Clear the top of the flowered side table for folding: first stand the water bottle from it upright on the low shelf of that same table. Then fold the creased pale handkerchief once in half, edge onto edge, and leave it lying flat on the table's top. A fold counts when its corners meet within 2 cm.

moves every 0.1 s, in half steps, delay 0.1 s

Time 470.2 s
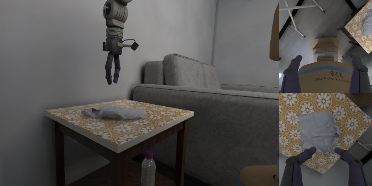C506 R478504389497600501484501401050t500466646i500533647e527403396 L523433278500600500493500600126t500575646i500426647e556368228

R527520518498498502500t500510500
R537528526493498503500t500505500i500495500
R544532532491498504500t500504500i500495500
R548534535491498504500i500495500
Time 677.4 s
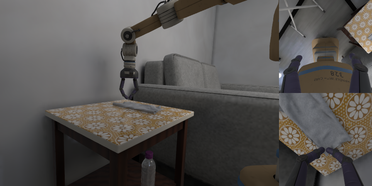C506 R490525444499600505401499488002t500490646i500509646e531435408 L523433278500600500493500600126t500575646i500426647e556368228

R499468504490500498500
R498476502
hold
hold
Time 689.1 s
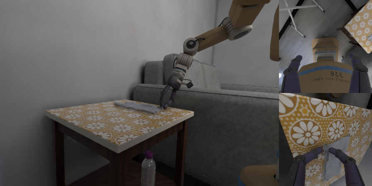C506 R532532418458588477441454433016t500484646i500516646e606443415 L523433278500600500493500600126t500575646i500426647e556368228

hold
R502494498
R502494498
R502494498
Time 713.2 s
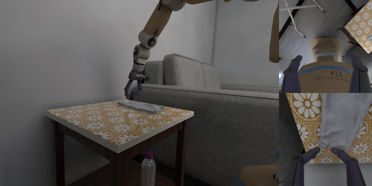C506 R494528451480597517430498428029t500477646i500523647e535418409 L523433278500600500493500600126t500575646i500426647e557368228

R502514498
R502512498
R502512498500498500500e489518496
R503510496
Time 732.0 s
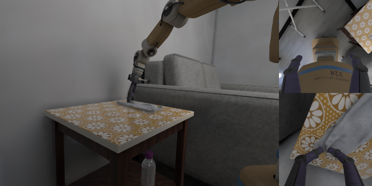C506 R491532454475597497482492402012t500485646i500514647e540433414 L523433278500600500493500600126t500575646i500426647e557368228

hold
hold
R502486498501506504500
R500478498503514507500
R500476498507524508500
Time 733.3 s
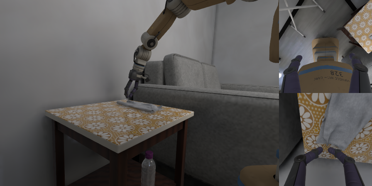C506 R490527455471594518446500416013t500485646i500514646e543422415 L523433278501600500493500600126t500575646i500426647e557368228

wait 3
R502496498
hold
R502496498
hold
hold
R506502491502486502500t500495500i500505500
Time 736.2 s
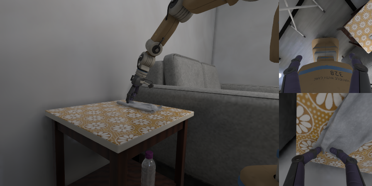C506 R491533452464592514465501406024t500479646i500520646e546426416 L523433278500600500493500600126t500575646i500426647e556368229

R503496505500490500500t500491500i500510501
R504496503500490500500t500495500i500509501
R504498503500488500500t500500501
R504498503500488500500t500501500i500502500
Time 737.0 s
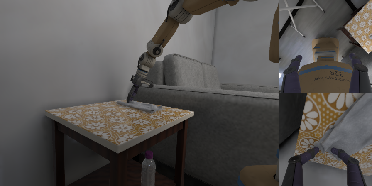C506 R491534454463592510475501403025t500477645i500518645e546428417 L523433278501600500493500600126t500575646i500426647e556368228

Ri500497500
Rt500498501i500505502
Rt500495502i500510503
Rt500494502i500510502
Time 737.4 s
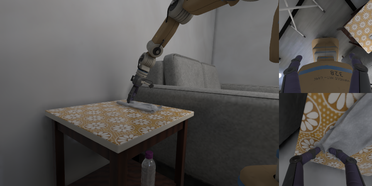C506 R491534454463592510475501403023t500478645i500517645e546428417 L523433278500600500493500600126t500575646i500426647e556368228

Rt500494502i500509502
R502492498i500508501
R502482498i500507501
R502474500500504500500t500499500i500504500
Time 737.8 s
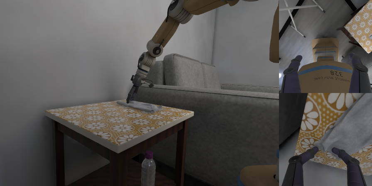C506 R491533454463592510475501403038t500472647i500527647e546427417 L523433278501600500493500600126t500575646i500426647e556368228

R502470500500512500500t500502499i500499500
R500474500498522498500i500497500
R498478502499530496500
R496482501499532496500t500501500
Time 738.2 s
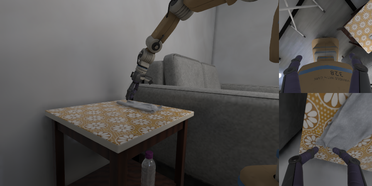C506 R491529454465593513465500406037t500473646i500527647e547423417 L523433278500600500493500600126t500575646i500426647e557368228

R498486502496532497500
R500488502498526498500
R502492500498514498500
hold
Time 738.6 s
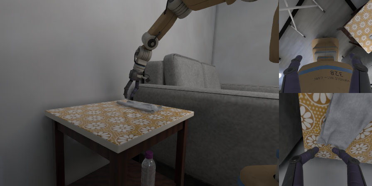C506 R490527455471594519446500416035t500474646i500526647e544422415 L523433278500600500493500600126t500575646i500426647e557368228

hold
hold
R515490487498502500500t500505500i500494500
R528486475496504499500
R540484463492506498500t500505500i500494500
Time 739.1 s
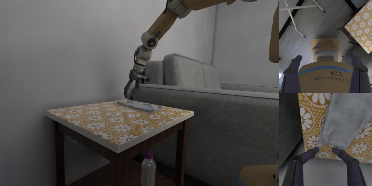C506 R492526454471594518445499416030t500476646i500523647e547420416 L523433278501600500493500600126t500575646i500426647e557368228

R550484457488508498500t500503499i500496499
R555486452488508498500t500506498i500492497e530468502
R558490449488506498500t500502499i500497499e527468499
R558492449488506498500t500504499i500494498e523472499
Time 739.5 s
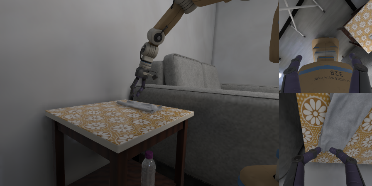C506 R500524446473595513441494419020t500481645i500517646e553414417 L523433278501600500493500600126t500575646i500426647e557368228

R560496447486506497500t500497501i500503501e523476499
R559498451488504498500t500501500i500498500e519478498
R560502449488504498500t500498501i500504502e517482497
R555500452490504500500
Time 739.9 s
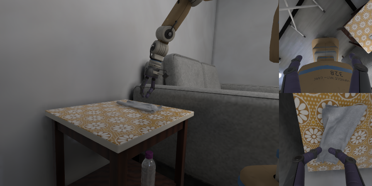C506 R514524434475597506438488423016t500482645i500515645e559407416 L523433278501600500493500600126t500575646i500426647e556368228

R553502454490502500500t500499501
R542500464492502498500
R532500472494502499500
R520498484
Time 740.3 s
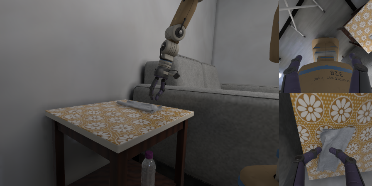C506 R523525426475597501436484425020t500481646i500518647e561404415 L523433278501600500493500600126t500575646i500426647e556368228

R508496493498500500500
hold
hold
hold
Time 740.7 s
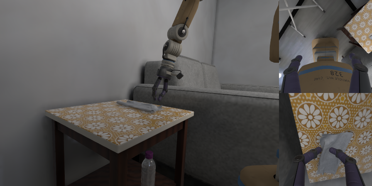C506 R525525424476597499435483426020t500481646i500518647e562404415 L523433278500600500493500600126t500575646i500426647e556368228

hold
R500504490505498495500t500499500i500502500
R498510479510496490500
R497512475515496489500t500499500
R499512475515496489500
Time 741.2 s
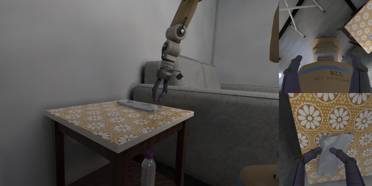C506 R525527422480598503436489424022t500481646i500519647e559405415 L523433278500600500493500600126t500575646i500426647e556368228

R499516477513498488500
R500516482510498492500
R500518490
R503518496502500498500
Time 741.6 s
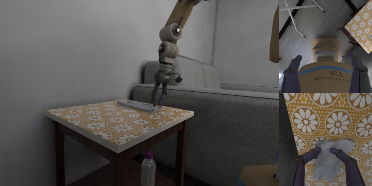C506 R524530418486599510437499422023t500480646i500520647e556409416 L523433278500600500493500600126t500575646i500426647e556368228

R502510498
hold
hold
hold
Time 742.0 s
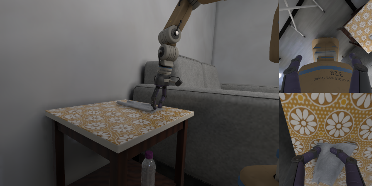C506 R524533418487599511437501422023t500480646i500520647e556412417 L523433278500600500493500600126t500575646i500426647e556368228

R502498498
R502500500
hold
R500500498
hold
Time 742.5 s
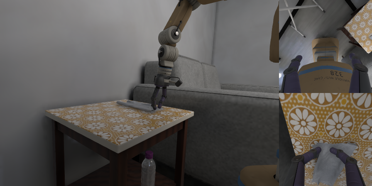C506 R524533418487599511437501422023t500480646i500520647e556413417 L523433278500600500493500600126t500575646i500426647e556368228

hold
R502498500
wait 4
R502500498
R502500498500504500500
R502500498500510500500
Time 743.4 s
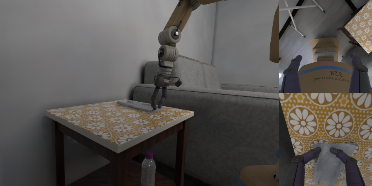C506 R524533418487598511437501422022t500480646i500519646e556413417 L523433278500600500493500600126t500575646i500426647e556368229

R502498498500512500500
R505500497500512500500t500499500
R503500496500512500500i500501501
R505500497500514500500
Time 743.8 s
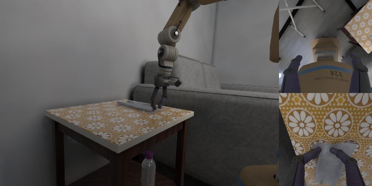C506 R524533418488598512432501427022t500480646i500519646e556413417 L523433278501600500493500600126t500575646i500426647e556368229

R505500497500514500500
R505500497500512500500
R503500496500512500500
R503500496500512500500
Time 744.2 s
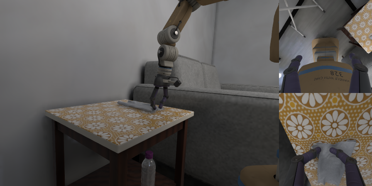C506 R525533417489598513425500434023t500480646i500519646e556414418 L523433278500600500493500600126t500575646i500426647e556368229

Ri500502501
hold
hold
R504500499i500503501
R502492498
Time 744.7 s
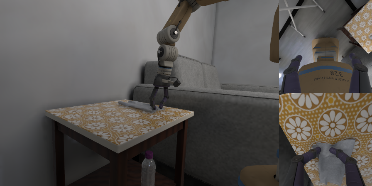C506 R525533417489598514422500438022t500480646i500518646e556415418 L523433278500600500493500600126t500575646i500426647e556368229

R502484498
R502478502i500501500
R503474507497496504500i500499499
R505474513492490509500
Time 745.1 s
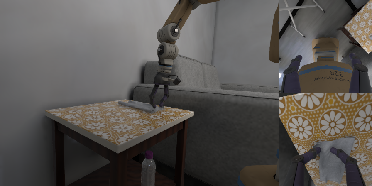C506 R525531417489598514422500437025t500480646i500521647e556412417 L523433278501600500493500600126t500575646i500426647e556368229

R504476521487482512500i500499500
R505480526487480514500t500501500
R505482526487480514500
R504486519489484512500
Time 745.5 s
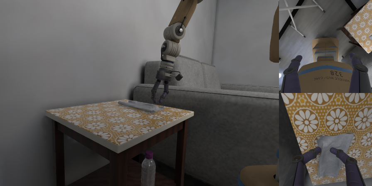C506 R525527422480598503430488429023t500480646i500520647e560406416 L523433278501600500493500600126t500575646i500426647e556368228

R502490509
hold
hold
hold
R495496495508500493500
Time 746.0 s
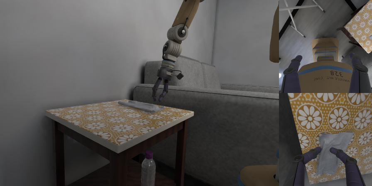C506 R525525423476597499435483426023t500480646i500520647e562404416 L523433278501600500493500600126t500575646i500426647e556368228

R488496489513500486500
R483496482519500479500
R480496479523500476500
R478496479526500475500
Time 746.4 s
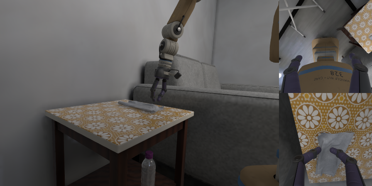C506 R523526422485599506434495425022t500481646i500520647e558405415 L523433278500600500493500600126t500575646i500426647e556368228

R479494481525500477500
R483494484521500480500
R484496487516498483500
R492498490
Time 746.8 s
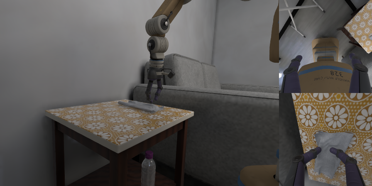C506 R519525419501597523435519426022t500481646i500520647e545409412 L523433278500600500493500600126t500575646i500426647e556368228

R499498494503500496500
R500496498
hold
R500496502500500502500
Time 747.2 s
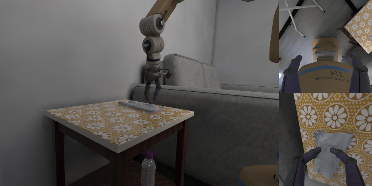C506 R518525418506596527436524427022t500481646i500520647e539409409 L523433278500600500493500600126t500575646i500426647e557368228

R493494513499498506500
R484494527498496510500
R475494542498494512500
R467492552497494516500e529504516
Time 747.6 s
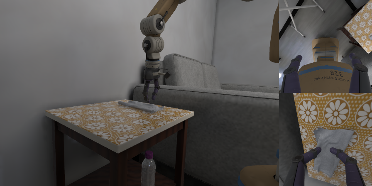C506 R516525420502596526437521426022t500481646i500520647e542410411 L523433278501600500493500600126t500575646i500426647e556368228

R463490558496494518500e529506516
R463492560498492518500e527512516
R461494559498492518500e521518515
R461496561498492518500e516524513
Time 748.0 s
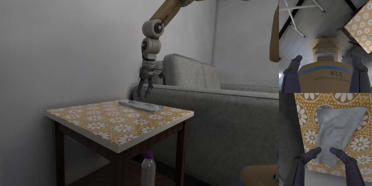C506 R508524432490597523438512422022t500481646i500520647e548411414 L523433278500600500493500600126t500575646i500426647e556368228

R459498561499492516500
R461502559497492514500
R462502555498492512500
R465502552500494510500
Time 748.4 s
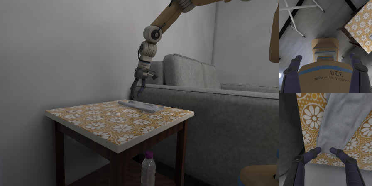C506 R498525447477595520443503418022t500481646i500520647e550418417 L523433278500600500493500600126t500575646i500426647e557368228

R473502543500496508500
R479500530500496508500
R490498516
hold
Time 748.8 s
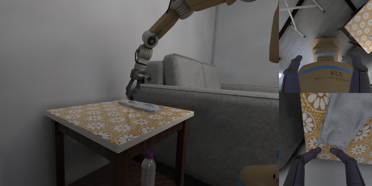C506 R492526455472594518445500416022t500481646i500520647e548422417 L523433278500600500493500600126t500575646i500426647e557368228

hold
hold
R515494487498502500500
R528492473494504499500
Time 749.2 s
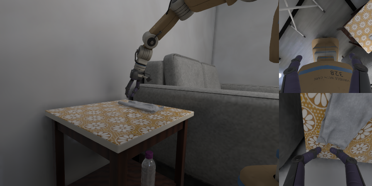C506 R493526455471594518445499416022t500481646i500520647e549423417 L523433278501600500493500600126t500575646i500426647e557368228

R541488460490504500500
R551488449488504499500e537476508
R557490444486504497500e533464501
R559490443486506497500e525462497
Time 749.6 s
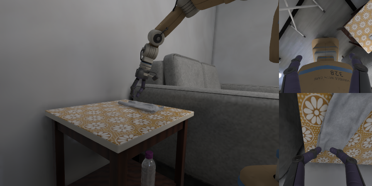C506 R500525446472595512443494418022t500481646i500520647e555419419 L523433278501600500493500600126t500575646i500426647e556368228

R561492443486506497500e521466496
R559494445486506497500e519472496
R559498445486506497500e517474495
R557502442486504497500
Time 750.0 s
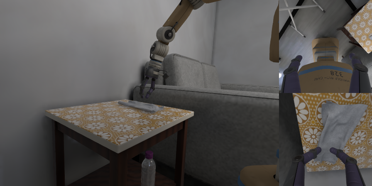C506 R514524433474597504439487422022t500481646i500520647e562409417 L523433278501600500493500600126t500575646i500426647e556368228

R557504442486504497500
R554508446486504497500
R546514455488504498500
R536522465492502498500
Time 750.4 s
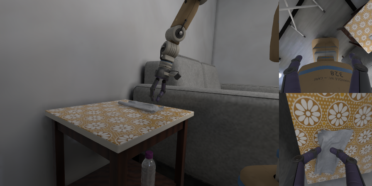C506 R525527422476597496436481426022t500481646i500520647e564407417 L523433278501600500493500600126t500575646i500426647e556368228

R521524478
R508522491
R502512498
R502502500
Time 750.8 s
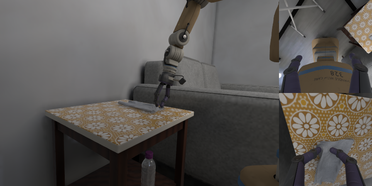C506 R527532420476597494436480426022t500481646i500520647e565411418 L523433278500600500493500600126t500575646i500426647e556368228

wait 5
R500498500
hold
hold
hold
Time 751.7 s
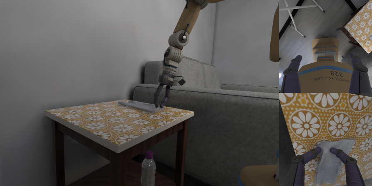C506 R527532420476597494436480426022t500481646i500520647e564411419 L523433278500600500493500600126t500575646i500426647e556368228

hold
hold
R500498498
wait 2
R502498498
hold
R500498500
R500498500t500499500
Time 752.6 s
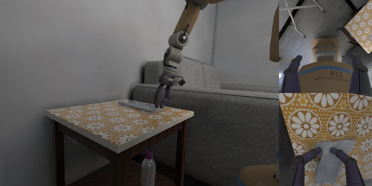C506 R527532420476597494436480426022t500481646i500520647e564411419 L523433278500600500493500600126t500575646i500426647e556368228

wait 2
R502498498
R503498496t500499501
R505498495
hold
R505500497t500498501
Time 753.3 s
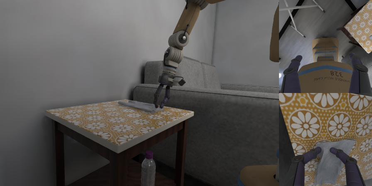C506 R527533420476597495436480426022t500481646i500520647e564411419 L523433278500600500493500600126t500575646i500426647e556368228

R505500497
R505500495
R505498495t500497501
R505500495
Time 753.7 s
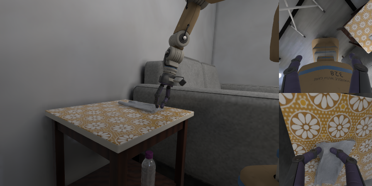C506 R528533419476597495436480426022t500481646i500520647e565411419 L523433278500600500493500600126t500575646i500426647e556368228

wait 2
Rt500497501
hold
Rt500496501
hold
R502492498
R502482498
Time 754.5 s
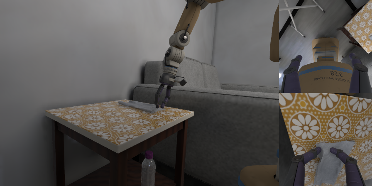C506 R528532419476597495436480426023t500480646i500520647e565411418 L523433278500600500493500600126t500575646i500426647e556368228

R500474502t500499500
R496470507502500502500t500502499
R493472515504500501500
R490476520504500501500
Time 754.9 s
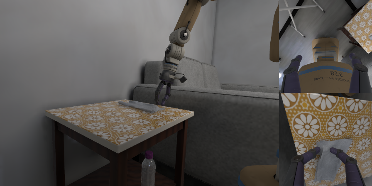C506 R528528420476597495436480426024t500479646i500520647e565406417 L523433278500600500493500600126t500575646i500426647e556368228

R492484519504502501500t500501500
hold
R500496500502500500500
R500496498
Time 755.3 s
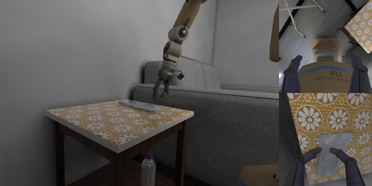C506 R526526423476597497435482426023t500480646i500520647e565405417 L523433278500600500493500600126t500575646i500426647e556368228

hold
R498490502t500488500i500512500
R489480506502500498500t500476500i500524500
R476470509507500495500t500467500i500533500
